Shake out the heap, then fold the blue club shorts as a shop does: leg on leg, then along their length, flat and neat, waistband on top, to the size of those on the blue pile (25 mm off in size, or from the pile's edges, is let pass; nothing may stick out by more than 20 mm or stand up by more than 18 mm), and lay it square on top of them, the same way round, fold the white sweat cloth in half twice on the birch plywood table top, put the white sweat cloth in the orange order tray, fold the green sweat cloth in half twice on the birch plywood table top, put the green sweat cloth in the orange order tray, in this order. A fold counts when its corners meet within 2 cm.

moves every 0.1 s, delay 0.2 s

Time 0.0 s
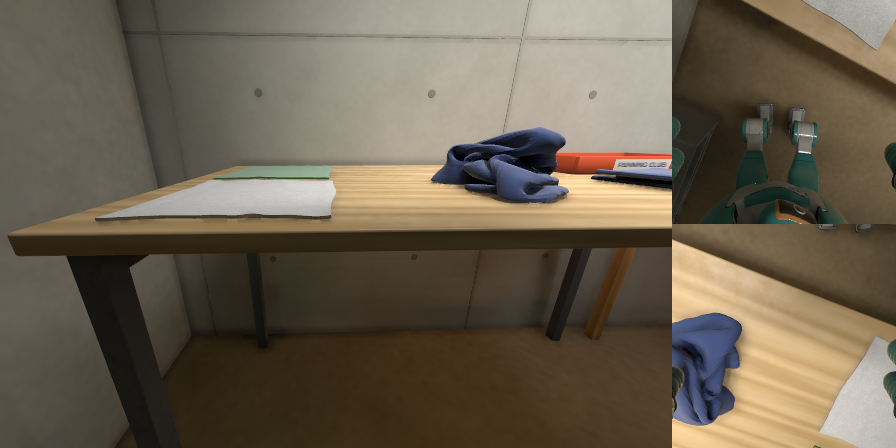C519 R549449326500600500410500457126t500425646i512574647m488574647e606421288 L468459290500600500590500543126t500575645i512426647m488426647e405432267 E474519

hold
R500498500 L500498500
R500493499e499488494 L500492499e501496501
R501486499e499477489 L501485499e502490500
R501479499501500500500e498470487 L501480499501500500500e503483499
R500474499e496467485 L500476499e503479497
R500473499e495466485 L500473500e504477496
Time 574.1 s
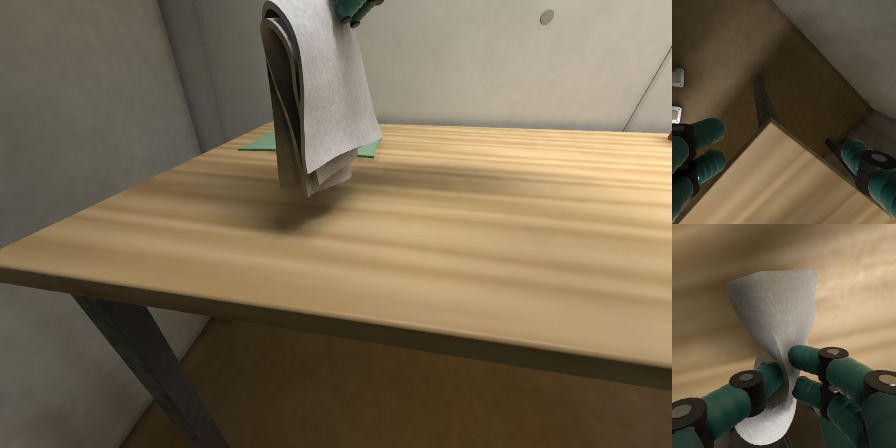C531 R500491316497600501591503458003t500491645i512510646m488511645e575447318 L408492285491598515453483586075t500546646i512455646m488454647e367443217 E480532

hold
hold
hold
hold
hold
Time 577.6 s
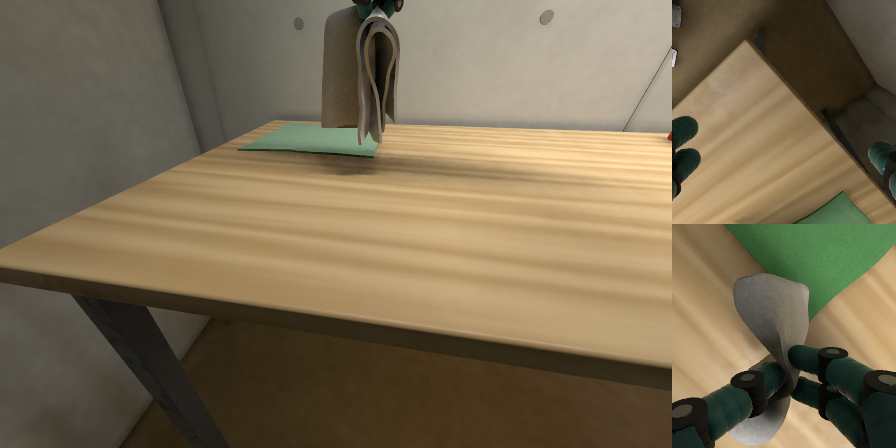C531 R512487354492596527575488565001t500492644i512510646m488510645e586449315 L421490310507598517441490580110t500564646i512438647m488437647e374447240 E480532

R503498526508483494500 L507500514501498497500
R502499527508483494500 L507500514501498497500
R502499527508483494500 L507499514501498498500e506497509
R501499528509483494500 L508499514501498498500e506498509
R501499528509483494500 L508499514501498497500
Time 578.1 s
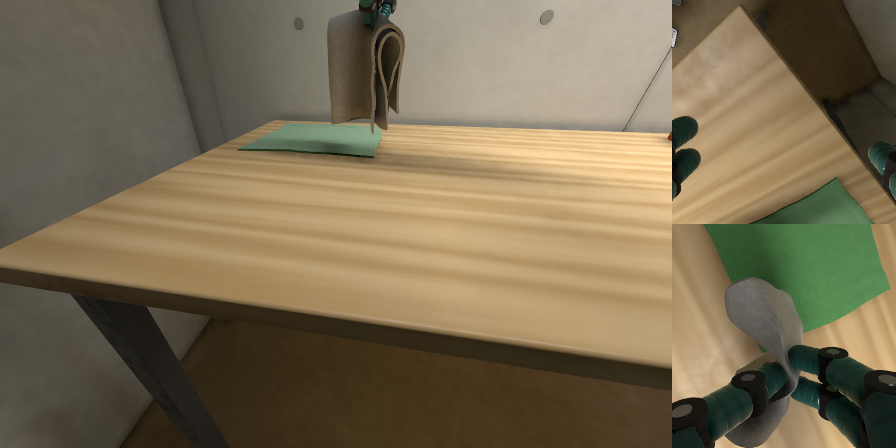C531 R514486369493592537550471582000t500493644i512510646m488510645e584450316 L425490318512598518437493578110t500564646i512438647m488437647e378448246 E480532

R500501528508483494500 L507500514500498497500
R500499529508483494500 L507499514501498497500
R500500529508483494500 L507500514501499497500
R499499529509483494500 L507499514501498497500
R499500530509483494500 L507499514500498497500
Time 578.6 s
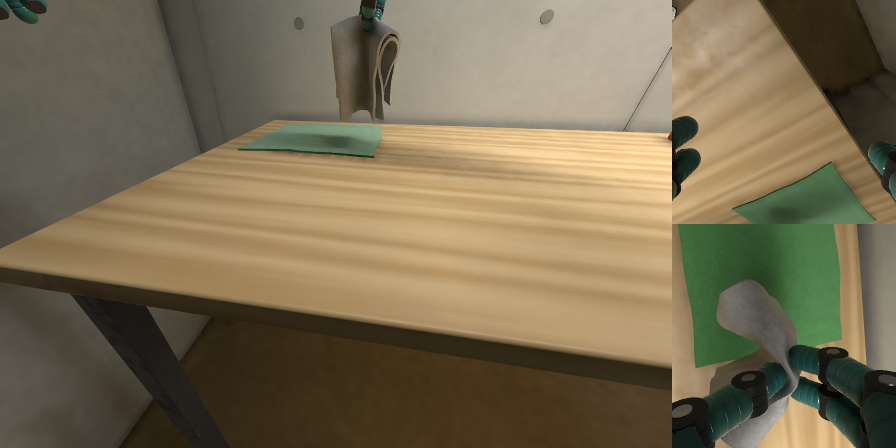C532 R515486385490587548518454587000t500493643i512511646m488510645e582451317 L430490325517597520435496575110t500564646i512438647m488437647e381449252 E480532

R499500531508483494500 L507499514500498497500
R499500532508483494500 L507500514501498497500
R499500529508484494500 L507500513
R499500525507487495500 L505500510501499498500
R498500519505490496500 L504499508501499498500
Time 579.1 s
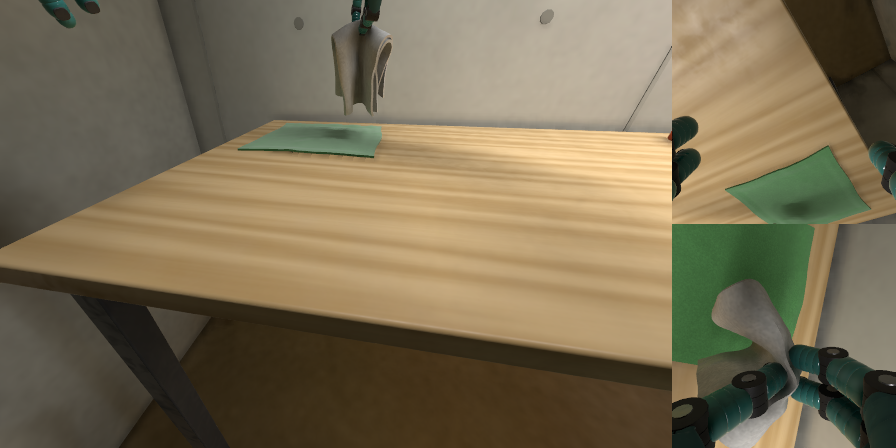C532 R514486402483581556486442580000t500494643i512511646m488510645e578453319 L433489333521596521432499573110t500564646i512438647m488437647e385450257 E480532

R499500513504493497500 L502499506
R499499506 L502500503
R500500502501498500500
hold
hold
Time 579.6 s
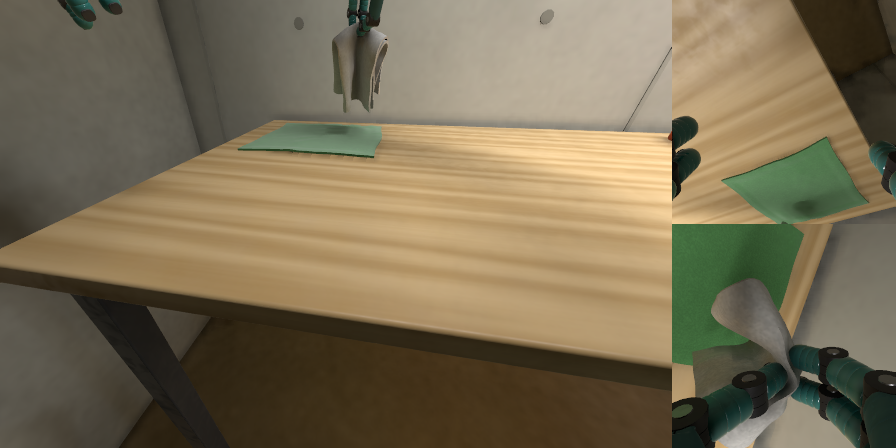C532 R514486408480579558475438575000t500494643i512511646m488510645e575454320 L435489335522595522431500573110t500564646i512438647m488437647e387450259 E480532

hold
R500500500500500499500
B500498499
B499495497
R501500500 B499493496
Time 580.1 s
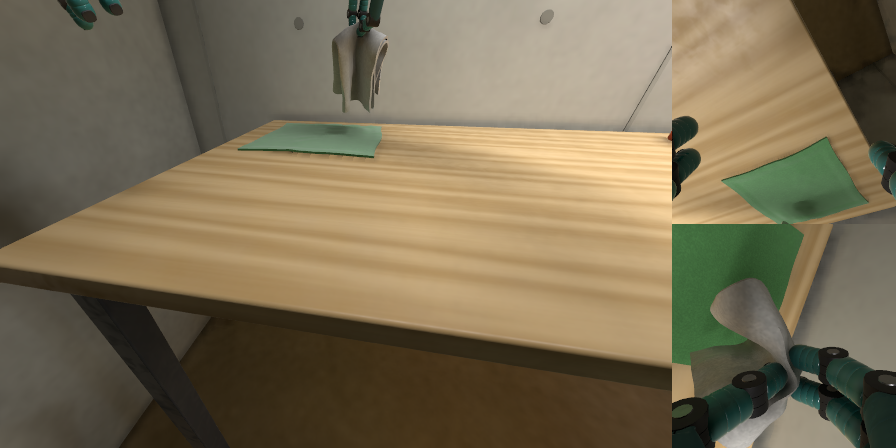C531 R514486408480579558475438575000t500494643i512511646m488510645e575454320 L435489335522595522431500573110t500564646i512438647m488437647e387450259 E480532

B498490495
B498488493
B497485491
B497483490
B497481489
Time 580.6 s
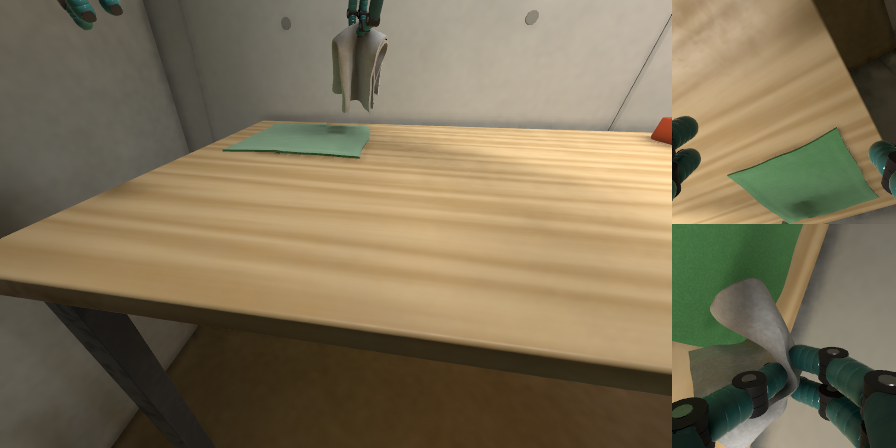C533 R516484407480579558474438574000t500494643i512511646m488510645e578452319 L438487334522595522431500572110t500564646i512438647m488437647e391448257 E480532

B496479488
B495477487
B495474486
B495472484
B495471483
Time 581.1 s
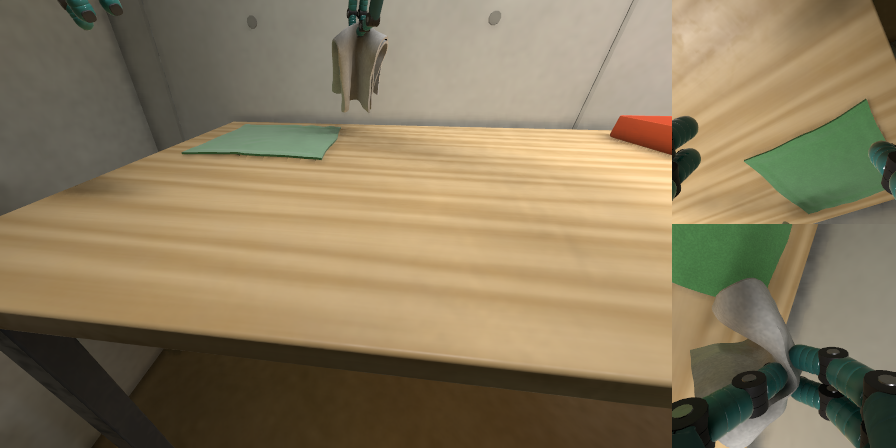C532 R517481410480579558474438574000t500494643i512511646m488511645e579449322 L439484337522595522431500572110t500564646i512438647m488437647e392445260 E480532

B495470482
B494468482
B493466481
B493464480
B493463479
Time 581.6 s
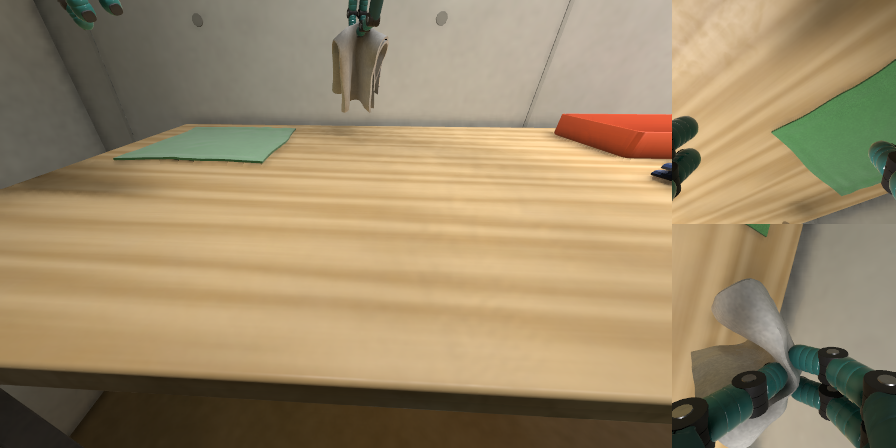C532 R523483412480579558474438575000t500494643i512510646m488511645e581451324 L444486340522595522431500573110t500564646i512438647m488437647e394447262 E480532

B493463478
B493462478
B493461478
B493461478
B492461477
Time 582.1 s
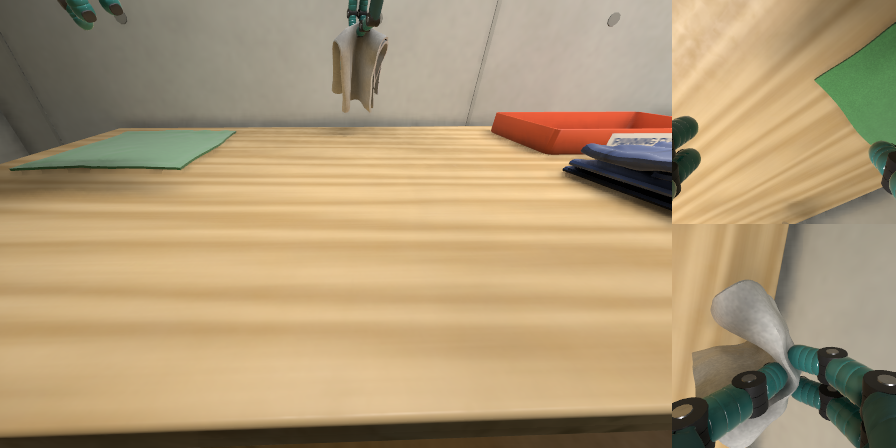C532 R520482411481579558475438575000t500494643i512510646m488511645e581450322 L441485339522595522431500573110t500564646i512438647m488437647e393446262 E480532

B492460477
B492460477
B492460477
B492460477
B493460478
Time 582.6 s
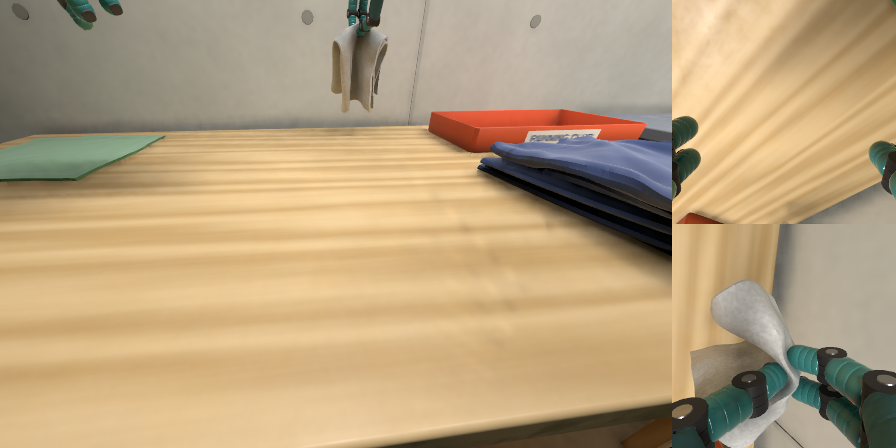C533 R526484410482579559476438575000t500493643i512510646m488511645e582452320 L445487339523595521433500574110t500564646i512438647m488437647e393448262 E480532

B493461478
B493462478
B493463479
B493464480
B493466480
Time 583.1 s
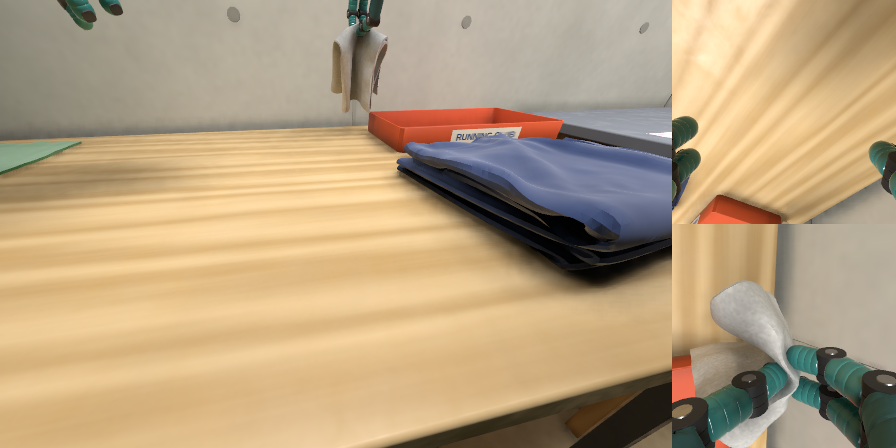C531 R522480409480579558474438574000t500493643i512509646m488511645e583448320 L443484336522595522431499573110t500564646i512438647m488437647e395445260 E480532

B494467481
B494468482
B494469482
B495471483
B495474485
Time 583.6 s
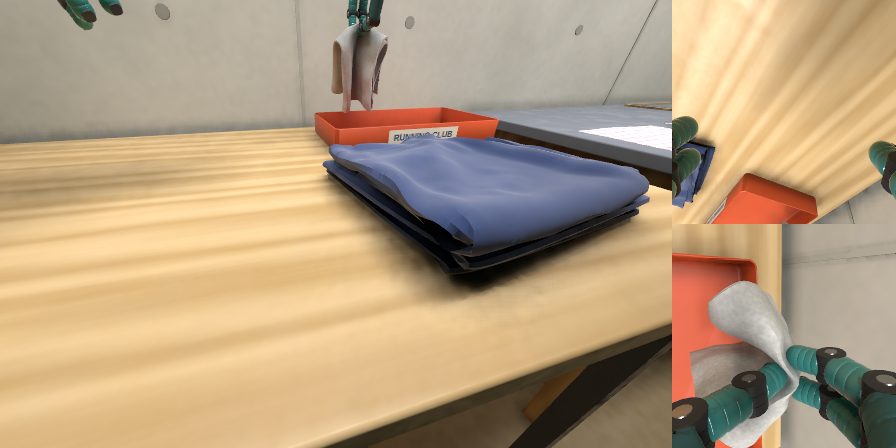C532 R520481414481579558475438575000t500493643i512509646m488511645e581449325 L441484341522595522432500573110t500564646i512438647m488437647e393445265 E480532

B496476486
B496477487
B496479488
B496481490
B497484491
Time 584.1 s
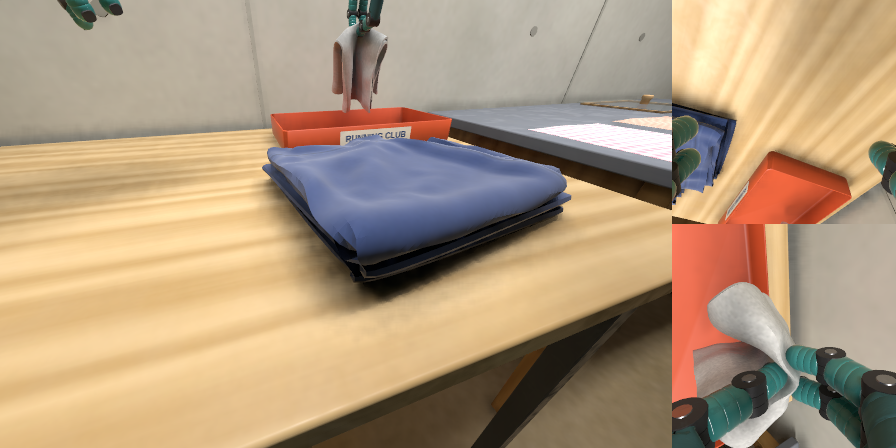C532 R516483407480579558474438574000t500493643i512509645m488511645e576451319 L438487334522595522431499572110t500564646i512438647m488437647e389448256 E480532

B498487492
B498489493
B499491495
B499493496
hold
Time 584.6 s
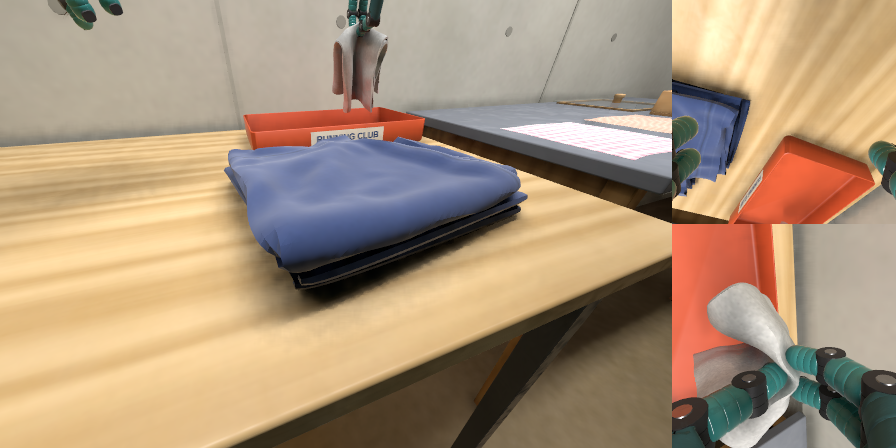C533 R515484409479579558473438574000t500493643i512509645m488511645e578452322 L438487334522595522430499571110t500564646i512438647m488437647e391448257 E480532

B500499499
hold
hold
hold
hold
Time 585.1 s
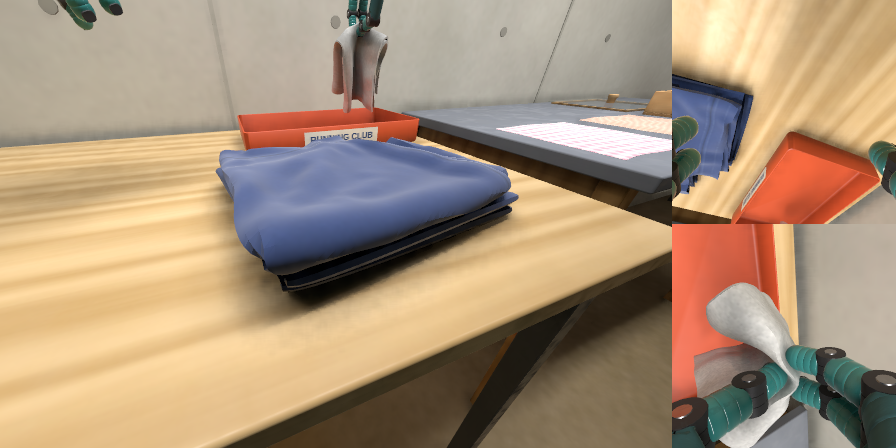C532 R512482408480579558473438574000t500493643i512509645m488511645e574450320 L434485334522595522430500572110t500564646i512438647m488437647e387446257 E480532

hold
hold
hold
hold
hold
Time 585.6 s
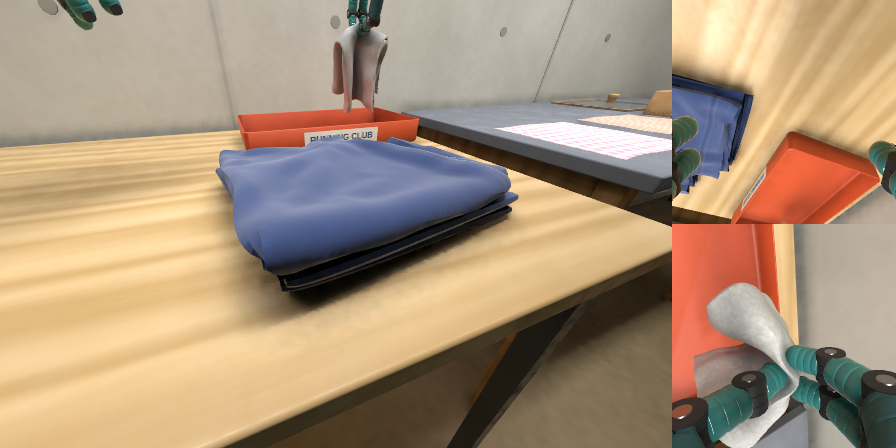C532 R512482408480579558473438574000t500493643i512509645m488511645e574450320 L434485334522595522430499572110t500564646i512438647m488437647e387447257 E480532

hold
hold
hold
hold
hold
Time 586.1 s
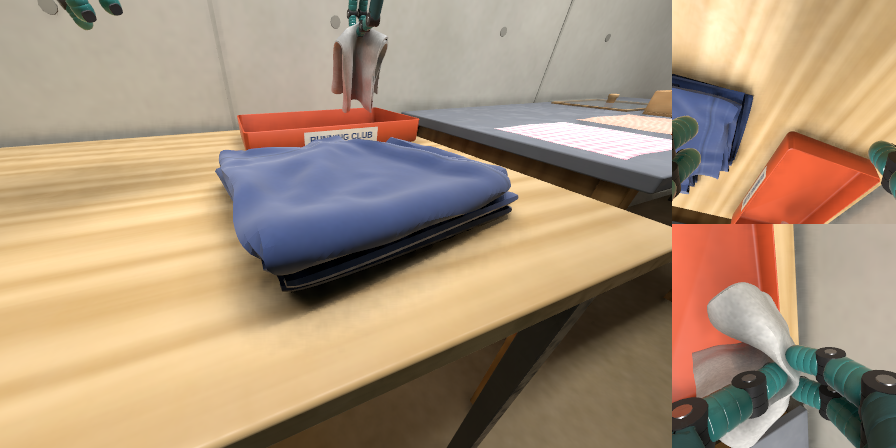C532 R512482408480579558473438574000t500493643i512509645m488511645e574450320 L434485334522595522430499572110t500564646i512438647m488437647e387447257 E480532

hold
hold
hold
hold
hold
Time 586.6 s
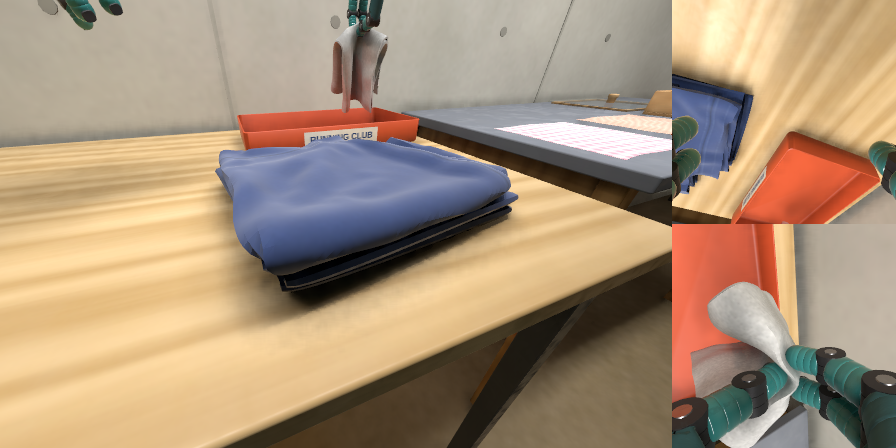C532 R512482408480579558473438574000t500493643i512509645m488511645e574450320 L434485334522595522430499572110t500564646i512438647m488437647e387447257 E480532

hold
hold
hold
hold
R501500500499503502500
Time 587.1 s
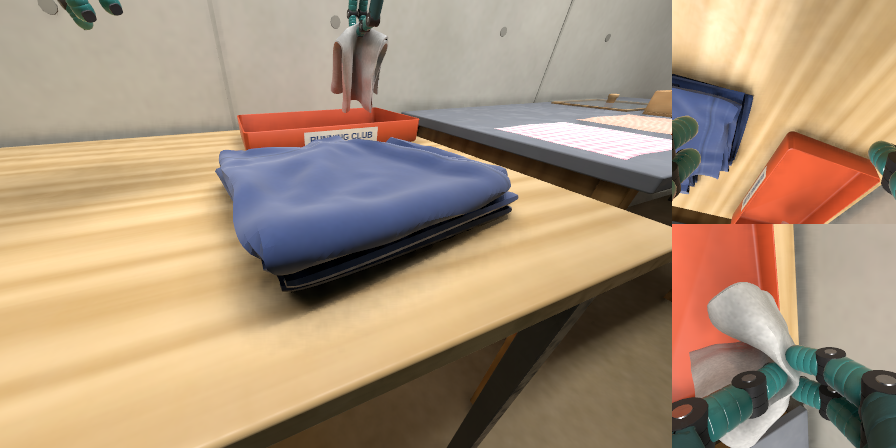C532 R512482408480579558473438574000t500493643i512509645m488511645e574450320 L434485334522595522430499572110t500564646i512438647m488437647e387447257 E480532

R502500500498506503500
R503500500497509505500
R504499500496511507500
R505499500495513508500
R505499501495514508500
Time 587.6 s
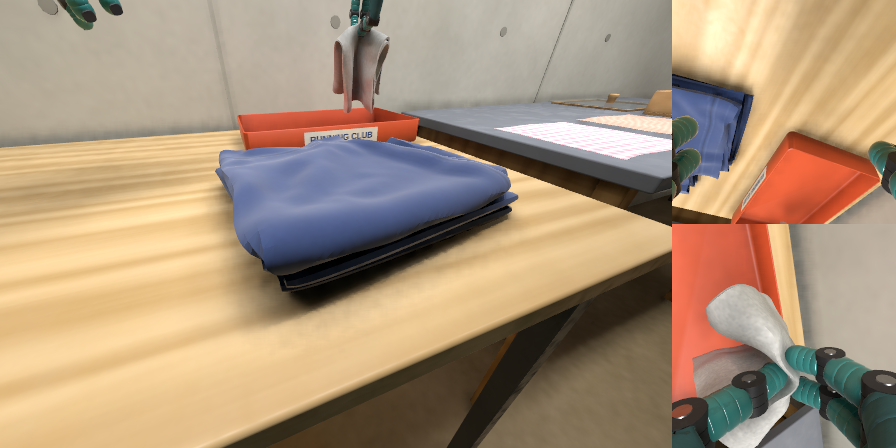C532 R513482408481580557487440579000t500493643i512509645m488511645e574450320 L434485334522595522430499572110t500564646i512438647m488437647e387447257 E480532

R505500501495514508500
R505500500495514508500
R505500500495514508500
R505500501495514508500
R505499501495514508500
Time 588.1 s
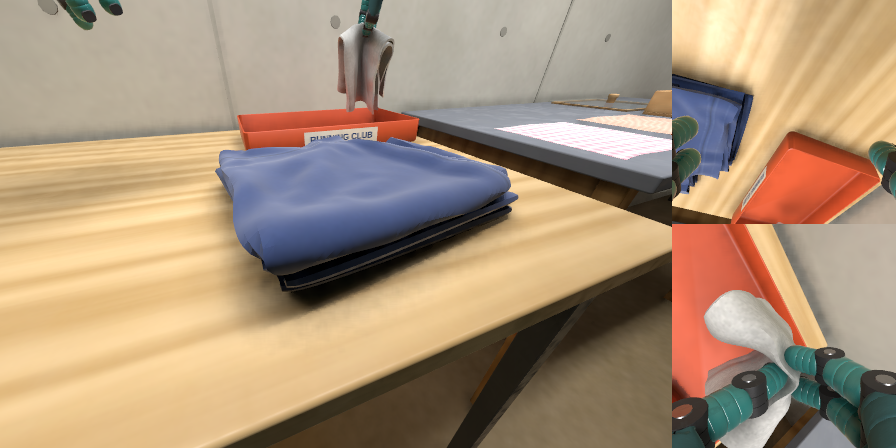C532 R516482408483582554517448584000t500493643i512508645m488511645e573450320 L434485334522595522430499572110t500564646i512438647m488437647e387446257 E480532

R505499501495514508500
R505500501495514508500
R506500501495514508500
R506499501495514508500
R506500501495514508500
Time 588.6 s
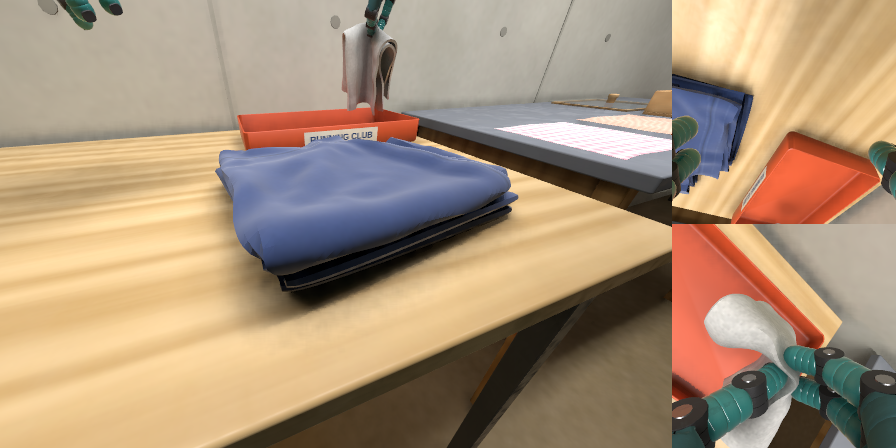C532 R519482408484585550548462579000t500494643i512508645m488511645e572450320 L434485334522595522430499572110t500564646i512438647m488437647e387447257 E480532

R505501501495514508500
R506501502495515507500
R506501502495515506500
R506502501495515506500
R506503501496515507500
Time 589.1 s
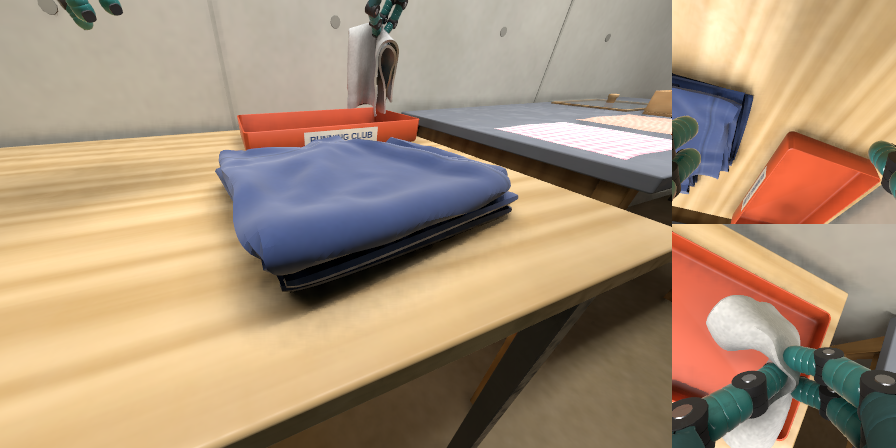C532 R522482409485587546570476567000t500494643i512507645m488511645e570450321 L434485334522595522430499572110t500564646i512438647m488437647e387446257 E480532

R506503502496515507500
R506504502495515506500
R505505502495515506500
R506506502495516507500
R507506502495515507500
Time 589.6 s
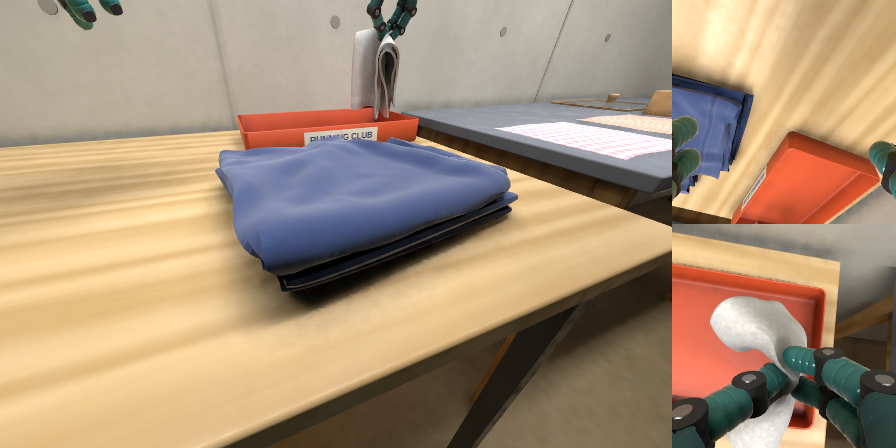C532 R526485410487590542590492544000t500494643i512507645m488511645e568450321 L434485334522595522430499572110t500564646i512438647m488437647e387446257 E480532

R506505502496513506500
R504504502497512505500
R503504501497509504500
R503503501498506502500
R502501500499504501500
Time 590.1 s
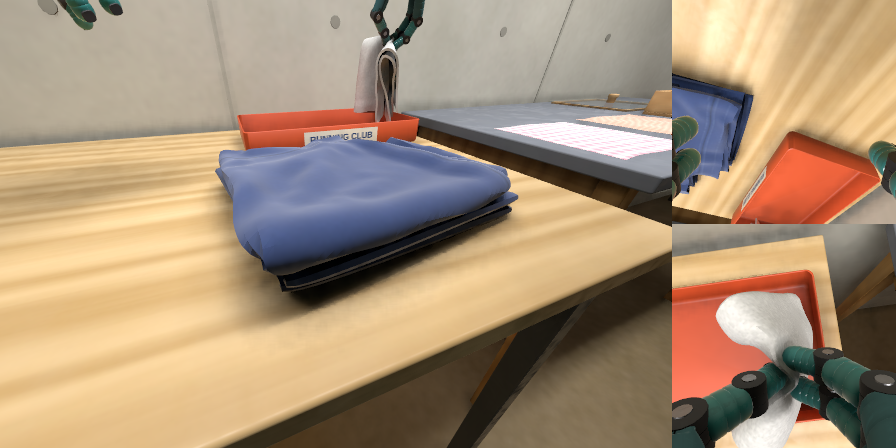C532 R528487411487591539597503525000t500494643i512507645m488511645e566451321 L434485334522595522430499572110t500564646i512438647m488437647e387446257 E480532

hold
hold
hold
hold
hold
